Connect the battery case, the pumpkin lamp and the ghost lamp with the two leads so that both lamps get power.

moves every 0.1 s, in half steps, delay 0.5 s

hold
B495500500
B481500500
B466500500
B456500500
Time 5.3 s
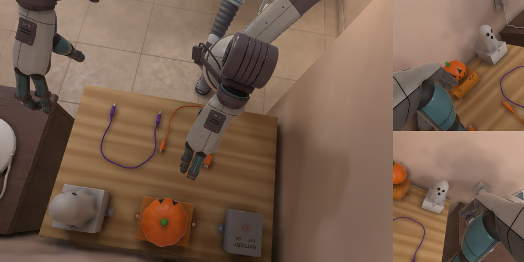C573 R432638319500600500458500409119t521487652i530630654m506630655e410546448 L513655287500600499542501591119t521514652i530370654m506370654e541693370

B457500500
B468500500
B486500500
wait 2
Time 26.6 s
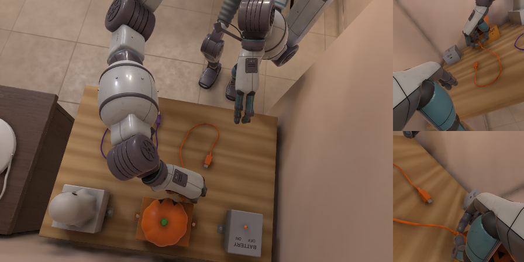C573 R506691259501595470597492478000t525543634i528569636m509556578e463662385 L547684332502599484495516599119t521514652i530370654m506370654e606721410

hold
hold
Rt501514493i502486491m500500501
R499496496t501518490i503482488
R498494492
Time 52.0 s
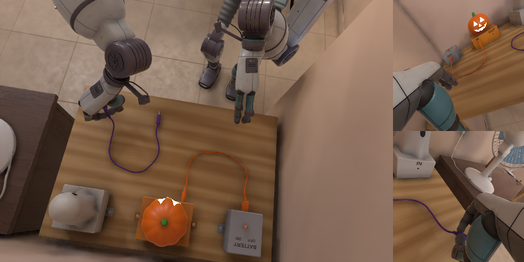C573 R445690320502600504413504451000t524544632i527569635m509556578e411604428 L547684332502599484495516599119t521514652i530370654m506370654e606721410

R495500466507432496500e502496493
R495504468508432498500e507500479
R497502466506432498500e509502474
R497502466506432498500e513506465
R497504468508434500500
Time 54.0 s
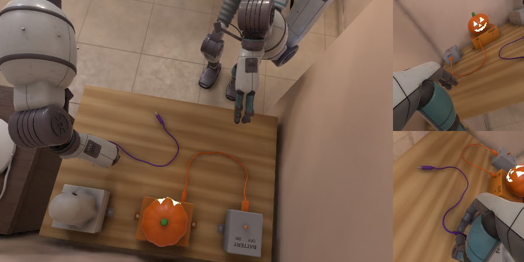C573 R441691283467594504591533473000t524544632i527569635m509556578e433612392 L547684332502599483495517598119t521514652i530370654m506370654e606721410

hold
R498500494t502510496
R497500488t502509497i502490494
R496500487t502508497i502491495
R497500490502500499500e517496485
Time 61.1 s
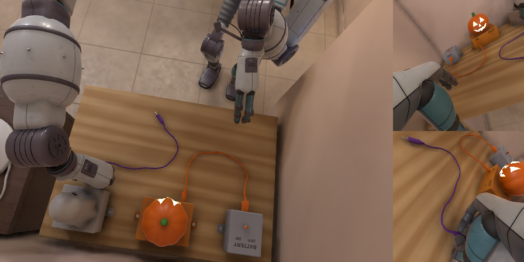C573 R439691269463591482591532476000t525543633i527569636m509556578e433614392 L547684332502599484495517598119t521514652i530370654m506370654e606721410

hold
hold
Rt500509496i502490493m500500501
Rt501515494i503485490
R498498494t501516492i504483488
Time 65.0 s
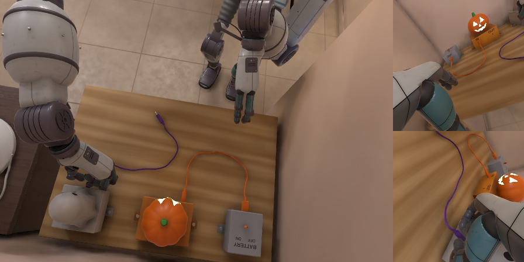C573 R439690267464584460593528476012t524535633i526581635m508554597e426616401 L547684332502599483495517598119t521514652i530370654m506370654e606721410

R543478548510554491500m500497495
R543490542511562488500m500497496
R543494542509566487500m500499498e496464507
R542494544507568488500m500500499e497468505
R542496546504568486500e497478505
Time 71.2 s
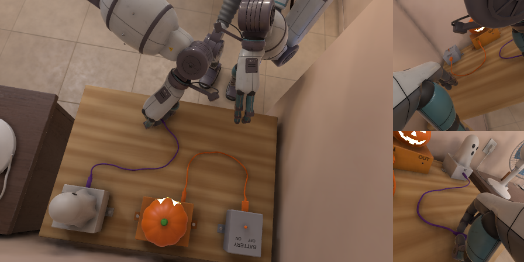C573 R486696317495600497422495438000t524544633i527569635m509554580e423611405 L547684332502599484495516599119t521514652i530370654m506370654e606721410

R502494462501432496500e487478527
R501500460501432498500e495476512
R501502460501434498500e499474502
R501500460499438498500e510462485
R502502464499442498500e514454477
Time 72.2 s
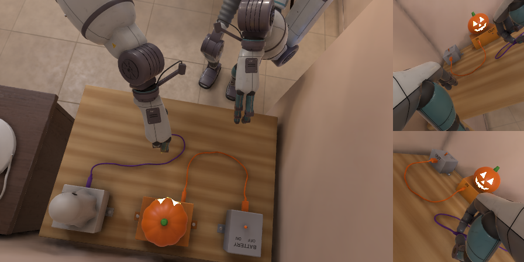C573 R487689301498600498523498403000t524544633i527569635m509556579e417596415 L547684332502599483495517598119t521514652i530370654m506370654e606721410

R502504470500452500500e508602485
R503500466500444500500e524596468
R504506463502436499500e542578449
R503506453501438502500e556548428
R501504446501446502500
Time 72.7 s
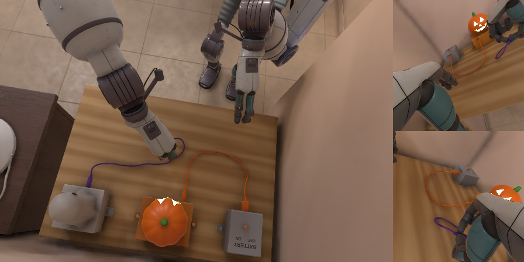C573 R488690293500600498561499421000t524544633i527569635m509556579e421595408 L547685332502599484495517598119t521514652i530370654m506370654e606722410

R499506438501464502500
R495506433501480502500
R494506441
R493504454e542498459
R495502474
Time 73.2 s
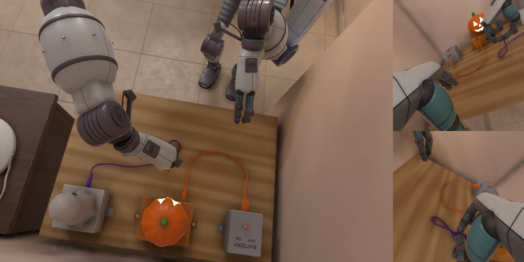C573 R489691281501600498594499466000t524544633i527569636m509556579e432618394 L547684332502599484495517598119t521514652i530370654m506370654e606721410

hold
hold
hold
R498500494502500499500t503511495
R497498490506502498500t503509496i502489494
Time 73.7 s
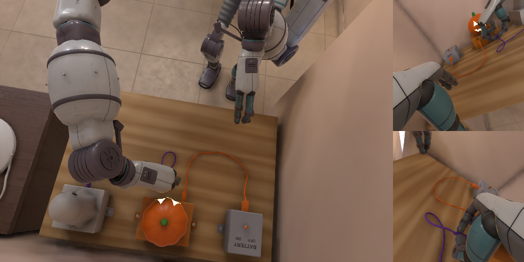C573 R487692268501600498597499475000t524544633i527569636m509556579e445621381 L547684332502599484495517598119t521514652i530370654m506370654e606721410

R497498490506502498500i502490494
R498500492504500501500t502508497
R499500496504500501500i502491495
Rt502507497
hold
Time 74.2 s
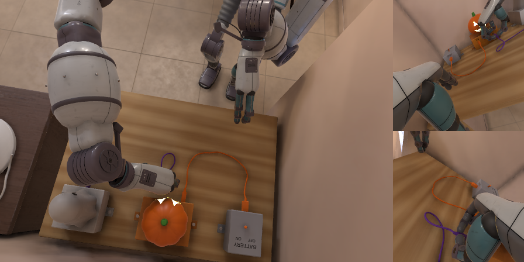C573 R487692267501600500597499474000t524544633i527569635m509556579e447621379 L547684332502599484495517598119t521514652i530370654m506370654e606721410

Ri501492495
hold
R501500496
R500500494
R500500494t501507497
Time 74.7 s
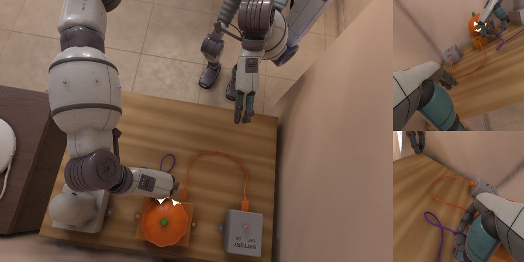C573 R486692266501600503596500474000t524544633i528569636m509556579e449621377 L547684332502599484495517598119t521514652i530370654m506370654e606721410

R500500492
R499500490
R499500490
hold
hold
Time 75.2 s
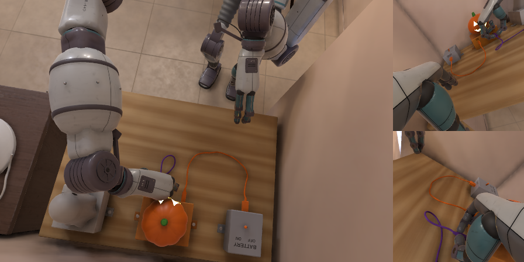C573 R486692265501600503596500473000t525544633i527569635m509556579e450621376 L547684332502599484495517598119t521514652i530370654m506370654e606721410

hold
R498498494490502503500
R498498494478502504500
R499496498474502503500e453496540
R499494498472500504500
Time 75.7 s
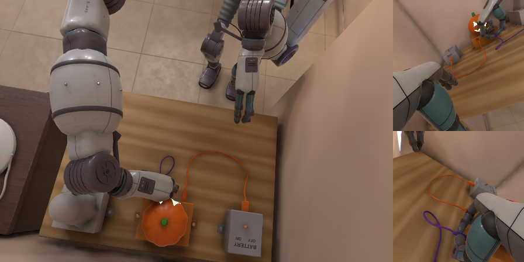C573 R486692264501600501597499474000t524544633i527569635m509556579e451621376 L547684332502599483495517598119t521514652i530370654m506370654e606721410

R498494499470500504500
R498496501468500505500
R498496499468500503500
R498494499469500502500
R498496499480500502500
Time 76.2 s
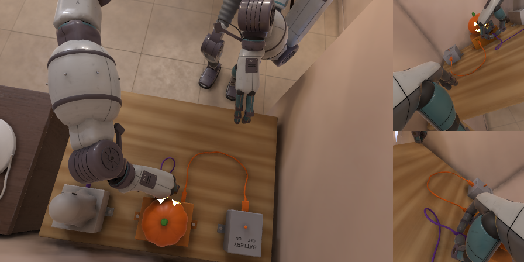C573 R486691263498599486596498474000t524544633i527569636m509556579e444621381 L547684332502599484495516599119t521514652i530370654m506370654e606721410

hold
hold
hold
Rt502512495i503486492m500499501
Rt502516493i504483489
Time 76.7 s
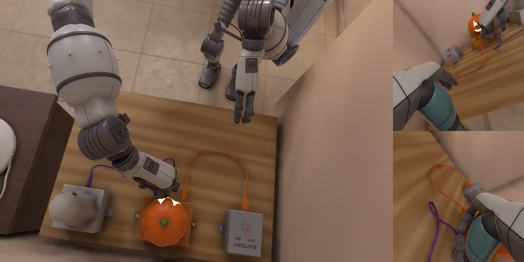C573 R486691262494592460597495475000t524543633i527570636m509556579e434624392 L547684332502599484495516599119t521514652i530370654m506370654e606721410

R498500494t502516492i504482488e502492493
R497500490t502517492i504481488m500500499
R496498487
R496498485
R496500485
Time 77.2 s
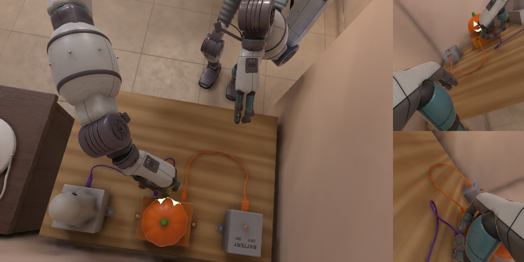C573 R486690262494591459597495475000t525543633i528570636m509555579e433625394 L547684332502599484495517598119t521514652i530370654m506370654e606721410

R496498485
R494498485
R493498483
R493500483t501519490i504482489
hold
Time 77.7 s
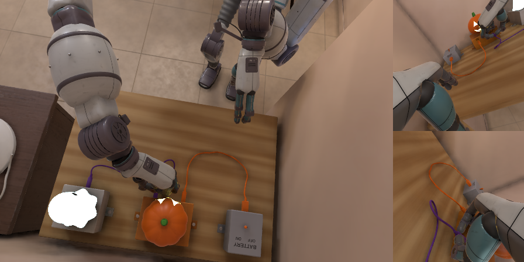C573 R486691260495591459597495475000t525543633i527570636m509555579e434624393 L547684332502599483495517598119t521514652i530370654m506370654e606721410

R495500491
R497500497
R498500499
hold
hold
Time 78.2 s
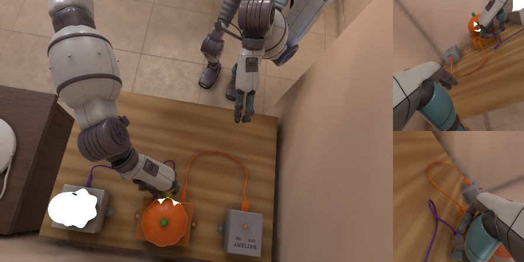C573 R486690260495591459597495476000t527543633i527570636m509555578e435624392 L547684332502599483495517598119t521514652i530370654m506370654e606721410

Rt500514493i503486492
Rt500505498i501495498
Rt500499500i499500500
Ri499501500
Rt500498500
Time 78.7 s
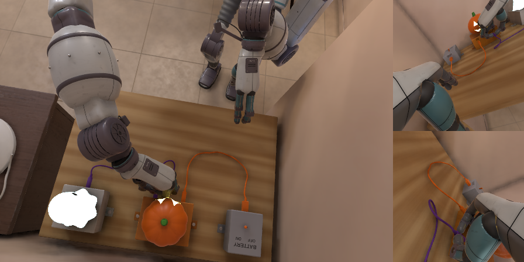C573 R486690260495591459597495475000t527543633i527570636m509555578e434624392 L547684332502599484495517598119t521514652i530370654m506370654e606721410

Ri500501499
Rt500496500i500503499
Rt499493500i499509499m500499504
Rt498490502i499511500m500498508
Rt498490502i499511500m500498509
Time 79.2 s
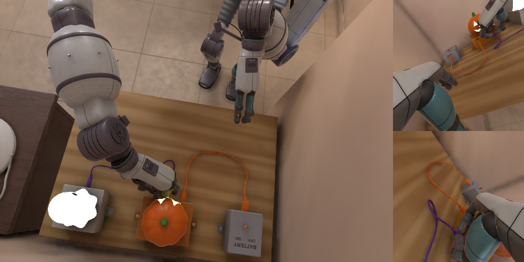C573 R486690259494591459597495475001t527542633i527571636m509555578e434624392 L547684332502599484495517598119t521514652i530370654m506370654e606721410

Rt498491501i498510500m500500505
Rt499495500i499506500m500500505
Rt499499498m500501506
Rm500501507
Rm500502506
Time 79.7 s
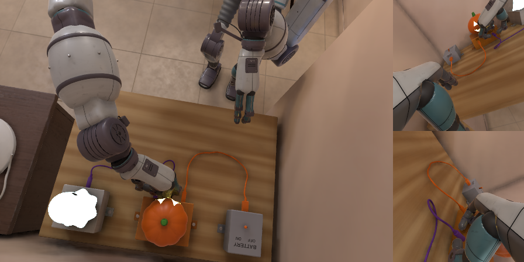C573 R486690259494591459597495475014t526533634i526581635m509553584e435624392 L547684332502599484495517598119t521514652i530370654m506370654e606721410

R501500502m500502504
R499496504
R500480515
R499462527m500500498
R486452547505502503500m500499497e464456535
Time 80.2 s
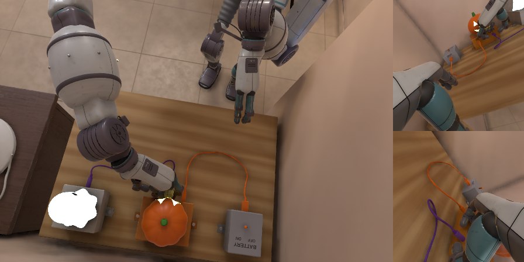C573 R486690260494591459597495475024t524527633i525588636m509554595e434624392 L547684332502599484495517598119t521514652i530370654m506370654e606721410

R467456566510504506500m500499497e458446543
R446464573515506510500m500499498
R431478578518508512500
R425484580520508511500e461458555
R423486582520508513500e465458553
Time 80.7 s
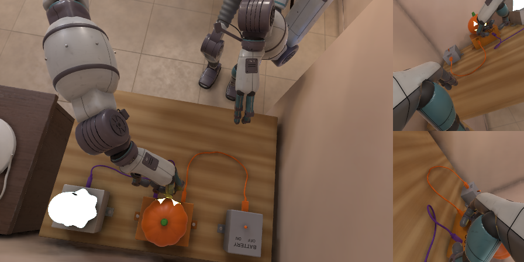C573 R486685264494591459597495475024t524527633i525589636m509555596e432622395 L547685332502599484495516599119t521514652i530370654m506370654e606721410

R425484581520508513500e470460550
R427484581520508513500e473464551
R429488578520508513500e476472548
R435490572520506511500e481474543
R445492557517506508500
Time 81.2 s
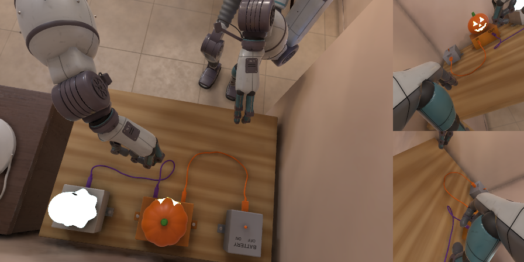C573 R469678284483594472595508469024t524527633i525589636m509554593e421610409 L547685332502599484495516599119t521514652i530370654m506370654e606721410

R460492541512504507500
R477500523
hold
R500500500
hold
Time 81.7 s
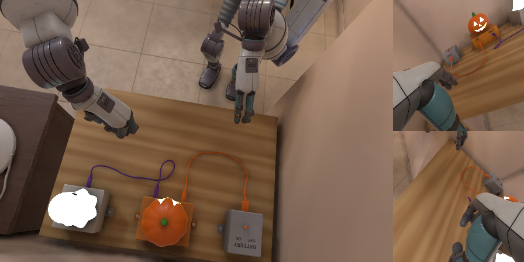C573 R451674305471595488591523465024t524527633i525589636m509554593e413601423 L547684332502599484495516599119t521514652i530370654m506370654e606721410

hold
hold
hold
hold
hold
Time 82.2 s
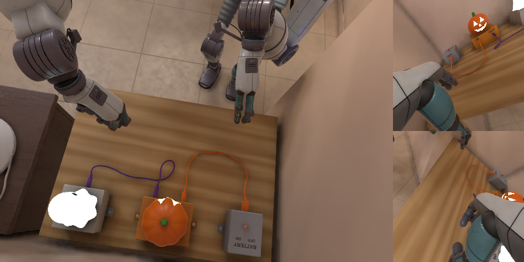C573 R447674309469595492590527465024t524527633i525589636m509554593e412600426 L547684332502599484495516599119t521514652i530370654m506370654e606721410

hold
hold
hold
hold
hold
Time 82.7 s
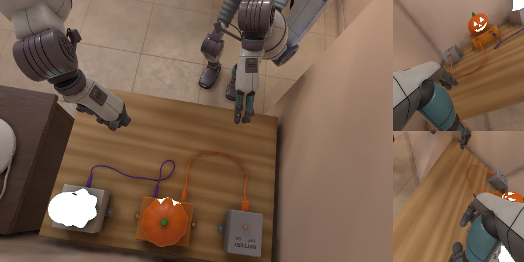C573 R447674309469595492590527465024t524527633i525589636m509554593e412600426 L547684332502599484495517598119t521514652i530370654m506370654e606721410

hold
hold
hold
hold
hold
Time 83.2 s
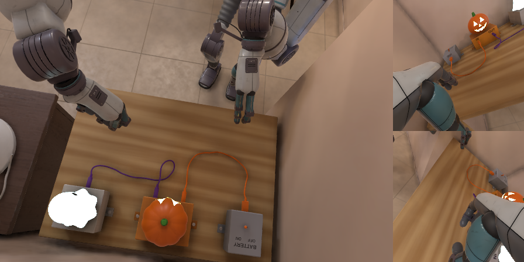C573 R447674309469595492590527465024t524527633i525589636m509554593e412600426 L547684332502599484495517598119t521514652i530370654m506370654e606721410

done
